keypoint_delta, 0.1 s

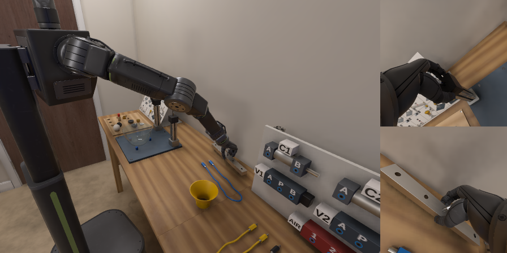R 205 565 811, 0 100 0, 91 0 41, 25, tips 13 20 105, 20 57 105, 6 58 105, -8 35 47, -18 35 43. L -206 375 1148, 0 100 0, -84 0 -54, 37, tips 14 -12 104, 20 -62 105, 5 -61 105, -9 -36 47, -19 -35 43. Base. Camera 590, 1 44 90, 100 -2 0

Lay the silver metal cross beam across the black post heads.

R499498500514501506487501493t502522493i499489497m499489496r500500500l500500500 L498500502513499507488499491t500479496i499510498m500509497r500500500l500500500 B500500500
